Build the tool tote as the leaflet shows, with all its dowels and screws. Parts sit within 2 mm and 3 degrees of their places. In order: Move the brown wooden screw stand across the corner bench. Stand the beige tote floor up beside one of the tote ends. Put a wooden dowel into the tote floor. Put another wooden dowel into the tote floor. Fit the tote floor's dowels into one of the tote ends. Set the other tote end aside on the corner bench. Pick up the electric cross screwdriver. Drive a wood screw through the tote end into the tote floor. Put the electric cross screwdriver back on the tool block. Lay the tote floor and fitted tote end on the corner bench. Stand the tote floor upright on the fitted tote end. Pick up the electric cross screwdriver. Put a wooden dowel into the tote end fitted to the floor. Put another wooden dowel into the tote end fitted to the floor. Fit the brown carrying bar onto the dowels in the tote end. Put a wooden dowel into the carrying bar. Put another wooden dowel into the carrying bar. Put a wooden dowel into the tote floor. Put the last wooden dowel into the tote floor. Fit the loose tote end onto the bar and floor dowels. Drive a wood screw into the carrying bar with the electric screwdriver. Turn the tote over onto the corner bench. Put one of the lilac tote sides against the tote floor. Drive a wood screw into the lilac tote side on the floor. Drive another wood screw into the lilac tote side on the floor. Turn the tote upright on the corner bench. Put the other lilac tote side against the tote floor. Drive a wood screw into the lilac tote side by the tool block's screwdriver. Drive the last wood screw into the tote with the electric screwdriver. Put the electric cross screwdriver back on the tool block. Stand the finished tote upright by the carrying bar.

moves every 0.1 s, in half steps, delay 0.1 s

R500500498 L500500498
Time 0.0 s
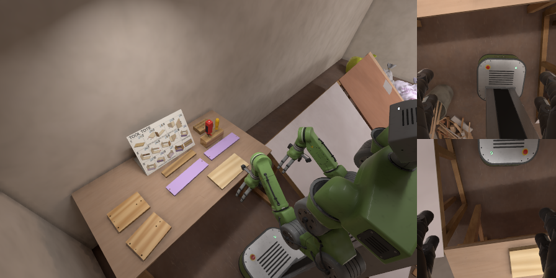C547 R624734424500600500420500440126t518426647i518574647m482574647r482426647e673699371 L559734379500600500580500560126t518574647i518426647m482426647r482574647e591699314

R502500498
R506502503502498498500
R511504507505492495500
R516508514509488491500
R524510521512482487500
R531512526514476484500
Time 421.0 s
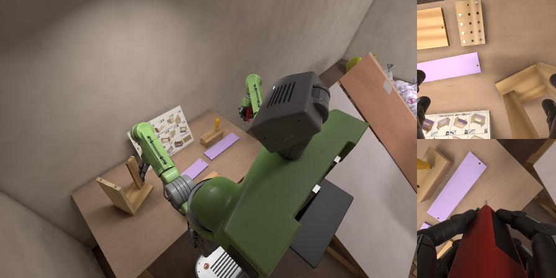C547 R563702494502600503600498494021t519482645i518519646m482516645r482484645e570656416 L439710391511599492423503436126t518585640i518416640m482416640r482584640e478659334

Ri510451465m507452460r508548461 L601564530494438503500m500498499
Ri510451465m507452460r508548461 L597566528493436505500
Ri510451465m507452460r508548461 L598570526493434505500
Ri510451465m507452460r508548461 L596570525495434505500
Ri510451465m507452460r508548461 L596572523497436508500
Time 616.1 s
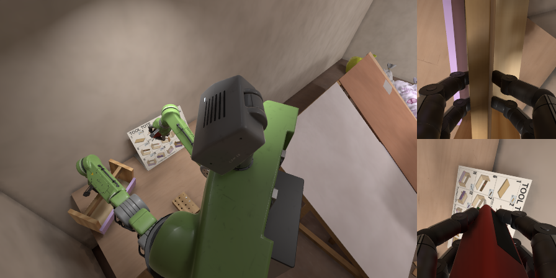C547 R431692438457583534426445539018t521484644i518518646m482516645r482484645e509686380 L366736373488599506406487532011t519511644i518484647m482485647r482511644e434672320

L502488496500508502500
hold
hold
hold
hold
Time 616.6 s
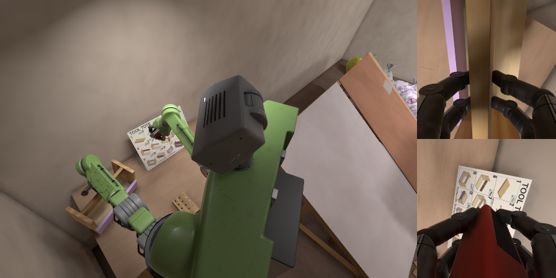C547 R431692438457583534426445539018t521484644i518518646m482516645r482484645e509686380 L365737373488599505409487539011t519511644i518484647m482485647r482511644e434672320

L504498496
L507508495502500502500
L513514491503500506500
L521512488505500513500
L534504484508500519500
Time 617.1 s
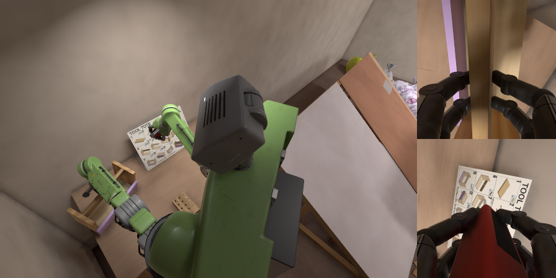C547 R431692438457583534426446539018t521484644i518518646m482516645r482484645e509686380 L366740373486599506409485539011t519511644i518484647m482485647r482511644e435675319

L547502479509500523500
L555502476511500525500t499466477i500549462m500548463r500454463
L553504474511500525500
L551506476511500523500
L551506476511500523500
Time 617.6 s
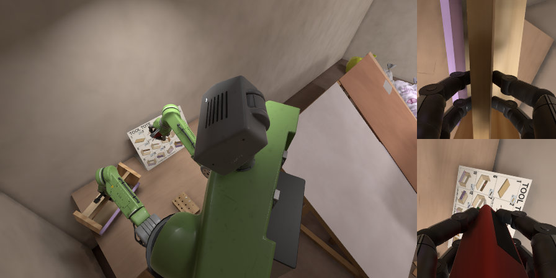C547 R431691438457583534426445539018t521484644i518518646m482516645r482484645e509685380 L374739370468594514414466537011t519511644i518485647m482485647r482512644e453692308

L551506474511500525500
L551508474511500525500
L551510474511500525500
L551510476511500525500
L549512476511500525500
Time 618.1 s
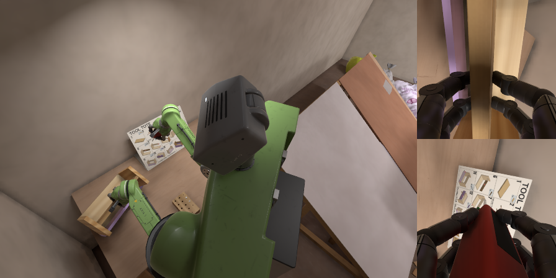C547 R431692438457583534426445539018t521484644i518518646m482516645r482484645e508685380 L387740364446581523426441532011t518511644i518485647m482485647r482511644e472704293

L547512477511500525500
L545516479511500525500
L543518479513500526500
L545520479513500528500
L543522479513500528500
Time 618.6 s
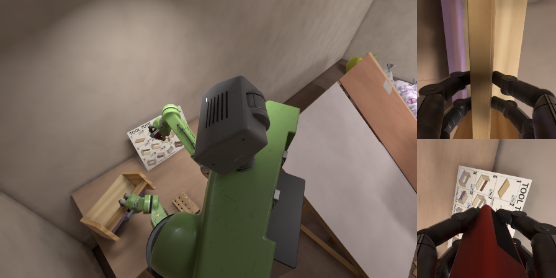C547 R431692438457583534426445539018t521484644i518518646m482516645r482484645e508685380 L398744359429564530441423525011t518511644i518484647m482485647r482511644e487708277

L543522481513500526500
L541524481511500525500
L540526483511500527500
L538530482511500527500
L536532484513500528500
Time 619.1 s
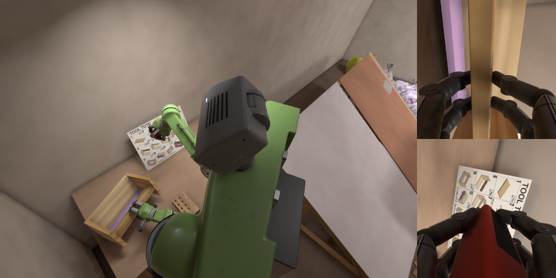C547 R431691438457583534426445539018t521484644i518518646m482516645r482484645e508685380 L408751355417542536461409517011t518511644i518484647m482484647r482511644e493710264

L532534486513500528500
L530534485511500525500
L528534487511500525500
L523530489509500523500
L519526492510500519500
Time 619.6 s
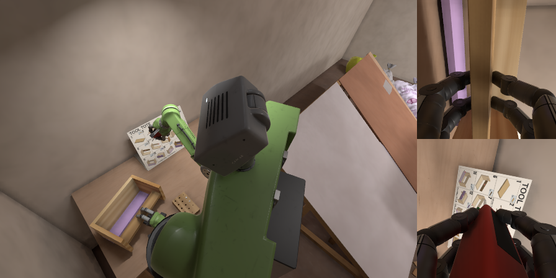C547 R431691438457583535426445539018t521484644i518518646m482516645r482484645e508685380 L415759352410521539481402509011t518511644i518484647m482484647r482511644e491712262

L513516495507500513500
L508508497503500506500
L504504496502500502500
hold
L502500496
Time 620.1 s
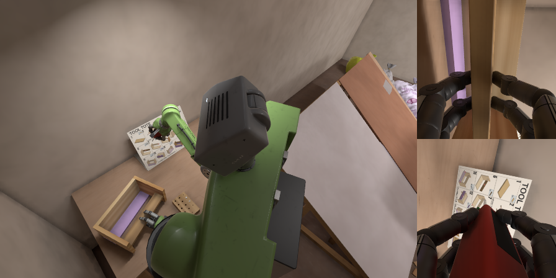C547 R431691438457583535426445539018t521484644i518518646m482516645r482484645e508685380 L418764351408507539494400503011t518511644i518484647m482484647r482511644e489713266

hold
R500498496 L502502496t500473484i500541475m500540475r500463475
R500502486500498498500 Lt500490496i500516494m500516494r500485494
R499508472498496496500 Lt500501500i500500501m500500501r500500501
R500520450497492494500 Lt500501500i500499500m500499500r500501500
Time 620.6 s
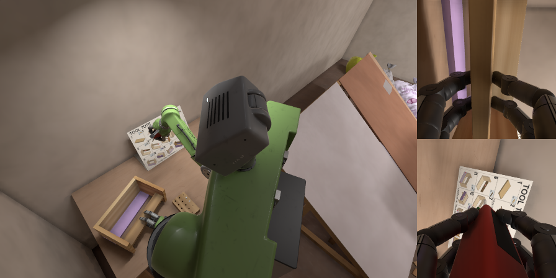C547 R431692437457584534426446539018t521484644i518518646m482516645r482484645e508686380 L418764351408507539494400503011t518511644i518484647m482484647r482511644e489713266

R500532432495488489500e512512479 Lt500501499i500499499m500499499r500501499e500498500
R502542414494484485500 L500502496498500498500t500501499i500498499m500498499r500500499
R507548404494482485500 L507500495t500505499i500493499m500494499r500504499
R515554403492482483500 L519498490500500500500t500514501i500488500m500489500r500513501
R523556404492480481500 L534496484t500521502i500486500m500486500r500520501
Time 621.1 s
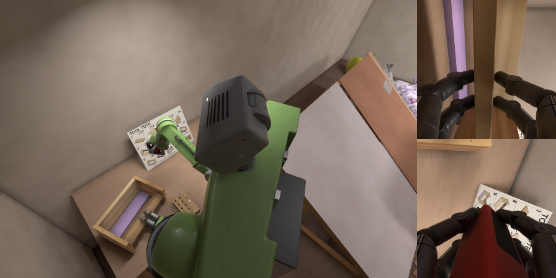C547 R431703417463589526416456531018t521484644i518519646m482516645r482484645e513688374 L419764350408508539493400503022t518518645i518479647m482480647r482517645e490713266

R533556411492478481500 L547494479t500515502r500517501
R542556418492478481500 L553494478t500506501r500509501
R551556427492478481500 L542496483r500502500
R560554435492478479500 L528498487
R571552446492476479500 L515496494r500499500
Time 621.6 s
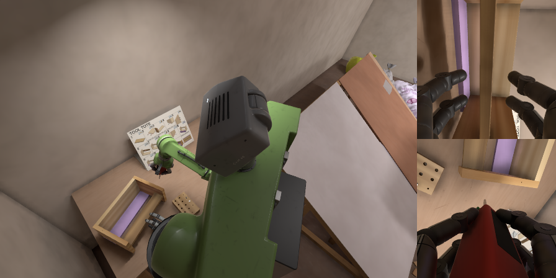C547 R441718395475596514405472516018t521484644i518519646m482516645r482484645e524690368 L430763346409508540493400503051t518534647i518467647m482467647r482534646e487712260

R578550457492476479500
R585550466492478481500e560506485 Le500498500
R590548472494478481500
R589542480494478481500
R582536487494480483500e550506482 Le500498500
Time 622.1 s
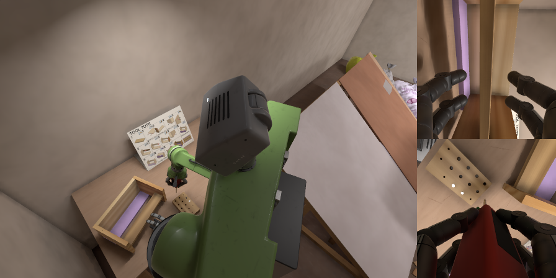C547 R462731385489599506401489497018t521484644i518519646m482516645r482484645e539691364 L431763345408507540493400503050t518533647i518467647m482467647r482533646e487711260

R563526493495486487500e536508484
R541516497499492492500e521504490
R520506498499496494500
L500500500
hold
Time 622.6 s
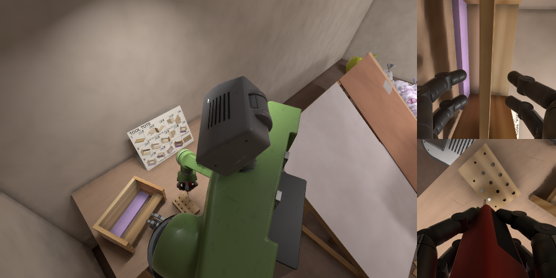C547 R474736384497600503401497488018t521484644i518519646m482516645r482484645e548691361 L431763345408507540493400503050t518533647i518467647m482467647r482533646e487712259

hold
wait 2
R500498500 L502500500
hold
hold
L500500500
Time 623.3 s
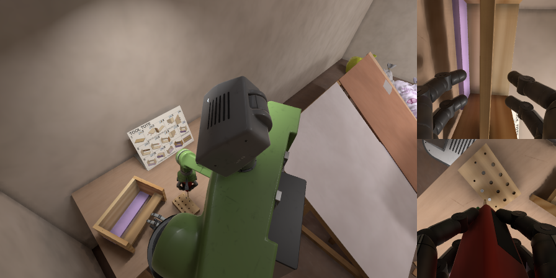C547 R474737384497600502401498488018t521484644i518519646m482516645r482484645e548691361 L431763345408507540493400503050t518533647i518467647m482467647r482533646e487712260

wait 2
R494502499
R488504501
R484506500502500500500
R486504500
R492502499
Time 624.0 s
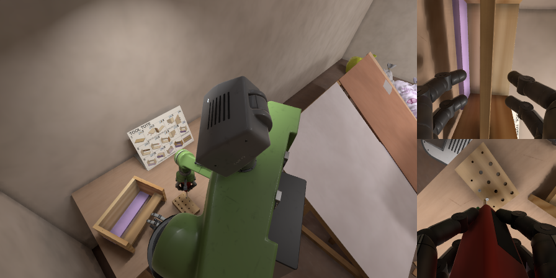C547 R472738384497600503401498488018t521484644i518519646m482516645r482484645e546692362 L431763345408507540493400503050t518533647i518467647m482467647r482533646e487712260

hold
hold
hold
R500504500
R500510500498498500500
R500510500
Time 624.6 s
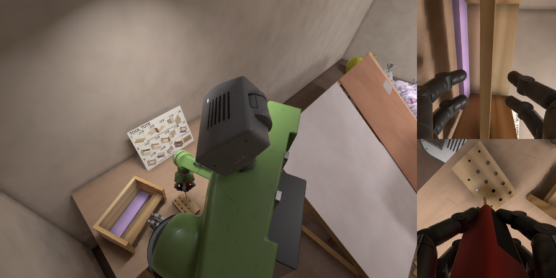C547 R471739385497600503401498488018t521484644i518519646m482516645r482484645e545693362 L431763345408507540493400503050t518533647i518467647m482467647r482533646e487712260

R502508500
R502508498
hold
hold
hold
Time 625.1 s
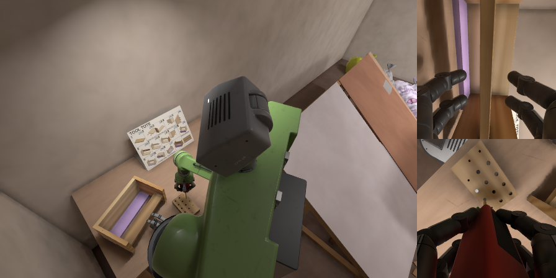C547 R471740384497600503401498487018t521484644i518519646m482516645r482484645e545693362 L431763345408507540493400503050t518533647i518467647m482467647r482533646e487712260

R500492500
R502480500
R500466500
R500458498
R500452498
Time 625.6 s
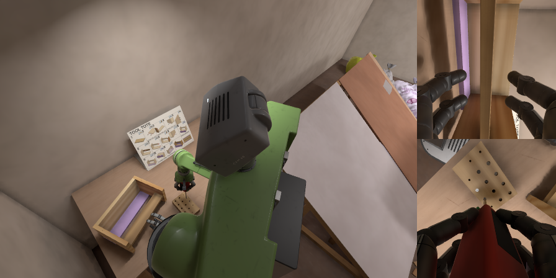C547 R471737385497600502401498487018t521484644i518519646m482516645r482484645e545692362 L431763345408507540493400503050t518533647i518467647m482467647r482533646e487712260

R502452500
R500452500
R500458500
R500474500
hold
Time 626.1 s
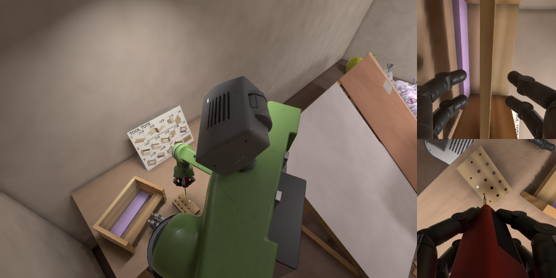C547 R471726385497600503401497487018t521484644i518519646m482516645r482484645e543686362 L431763345408507540493400503050t518533647i518467647m482467647r482533646e487712260

hold
R503488506502504504500 L503486492502498496500t500502500i500497500m500497500r500502501
R506476515505508509500 L504468482507496493500t500508500i500492500m500492500r500508501
R509462525506514515500e512512487 L505442470516490488500t500513500i500486500m500486500r500513500e497492475
R510454531508518519500e510522483 L504420462524484483500t500517500i500483500m500483500r500517500e490476448
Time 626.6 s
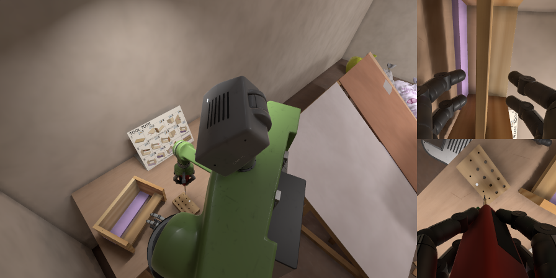C547 R471723386494600504401495490018t521484644i518519646m482516645r482484645e544685362 L431760344408509538491400501055t518536647i518465647m482465647r482536647e486711257

R509458529508516519500 L502408464533480476500t500518499i500481499m500481499r500519499e490478450
R506470521507512513500 L500408470540474470500t500518499i500481499m500481499r500519499e494484463
R503484510503506506500 L496414485546470467500t500514500i500481499m500481499r500519499e499494490
R502494504 L492422497548466465500t500512501m500487500r500513500e507500509
L489432509550466466500t500508500r500507500e513506528
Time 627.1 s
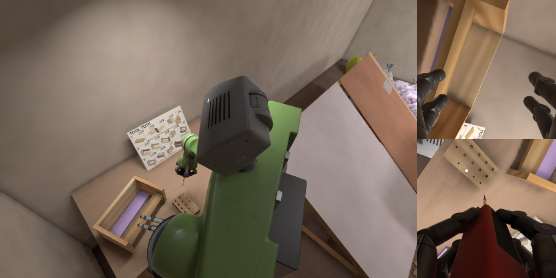C547 R472714392482598510402482501018t521484644i518519646m482516645r482484645e546689358 L431739336406521525471410468109t518562646i518438647m482438647r482562647e485706246

L486438516552464468500i500498500e513508540
R500498500 L484446520552464468500t501500500e514512552
L483450524552464468500e511512560
L483456528552464470500e508512565
L482460530552464470500e504508571
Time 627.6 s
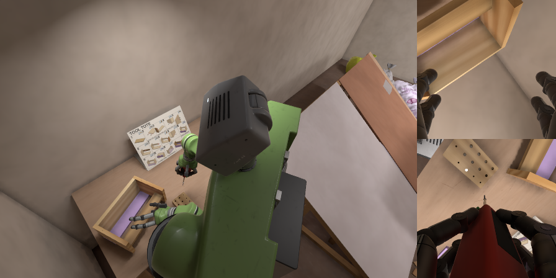C547 R472714393482598510402482501018t521484644i518519646m482516645r482484645e546689358 L428725339410542511466446423122t519569647i518431646m482431647r482569647e488708256

L480464534552464470500e500506572
L480466536552464470500e493502574
L479470538552464472500e489500573
L479474540552464472500e484496571
L477478544550464472500e480492568
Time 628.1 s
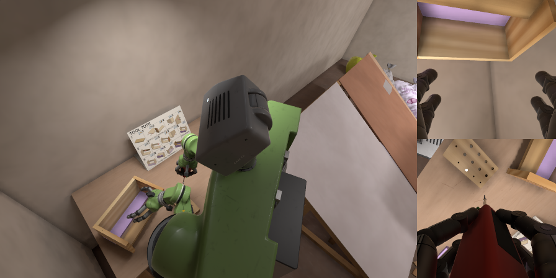C547 R472714393482598510402482501018t521484644i518519646m482516645r482484645e546689358 L423716348421560507487495401122t519569647i518431647m482431647r482569647e488709275

L477480544550464472500e476490566
L477482546550464472500
L474484547552464472500
L474486549550466472500
L474490549550466472500
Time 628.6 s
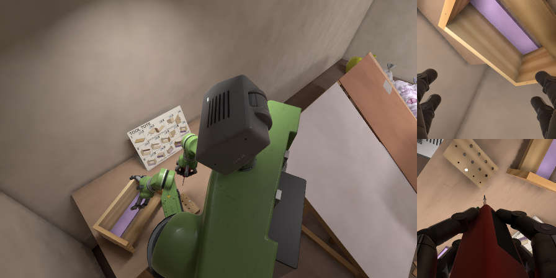C547 R472714393482598510402482501018t521484644i518519646m482516645r482484645e546689358 L417712359433573513520535408122t519569647i518431647m482431647r482569647e482707291

L476492552550466470500
L475496556550468470500
L475498557548468471500
L473502559548468471500
L473506561548470469500
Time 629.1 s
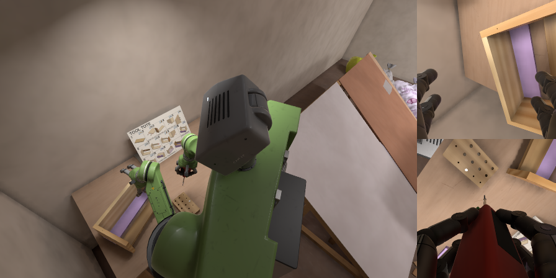C547 R472714393482598510402482501018t521484644i518519646m482516645r482484645e546689358 L410711375449580530560559446122t519569647i518431647m482431647r482569647e474703300

L472510565548472469500
L472516565544474471500
L474520563539478474500
Rt496532481i501450463m501454465r501547465 L482520552530484481500
L488516535520490488500
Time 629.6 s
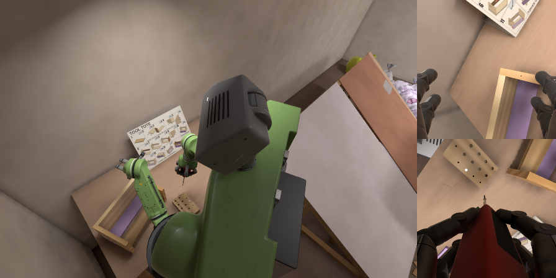C547 R472714393482598510402482501018t521484644i518519646m482516645r482484645e546689358 L403714393460577549584552487122t519569647i518431647m482431647r482569647e467700306

L496508516511496495500
hold
hold
hold
hold
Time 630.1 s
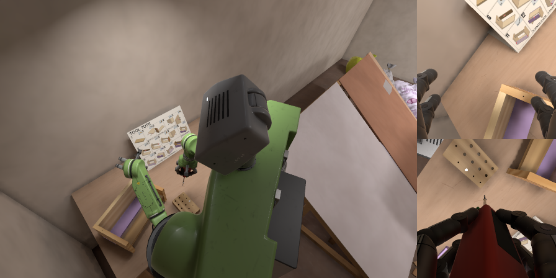C547 R472714393482598510402482501018t521484644i518519646m482516645r482484645e546689358 L401716399462575554588548496122t519569647i518431647m482431647r482569647e466700306

hold
hold
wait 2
B500498498
B500492493
B499484485
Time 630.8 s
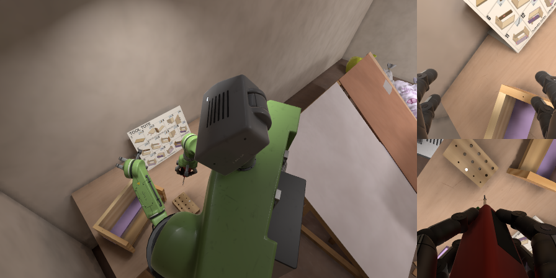C547 R472714393482598511402482501018t521484644i518519646m482516645r482484645e546689359 L401716399462574555587548495122t519569647i518431647m482431647r482569647e466700307

B498474476
B497465467
B496457460
B496451454
B495446449
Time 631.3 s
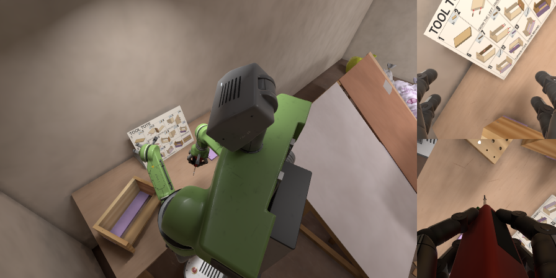C547 R489714413484598512402482512018t521484644i518519646m482516645r482484645e557689369 L419717426468574559586548486122t519569647i518431647m482431647r482569647e472700325

B494442445
B494439443
R504496496 L502498496 B494438442
B494439442
B494440443
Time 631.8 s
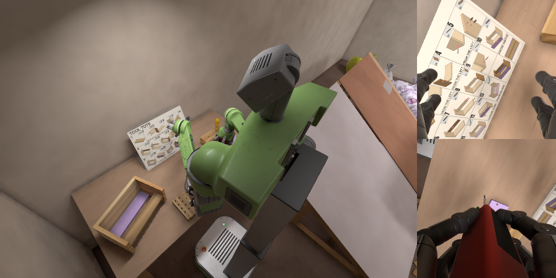C547 R526714445486598515407482531018t521484644i518519646m482516645r482484645e583688387 L460717472480574564582548469122t519569647i518431647m482431647r482569647e491700361

B494442446
B495447450
B495453455
B497459462
B497466469
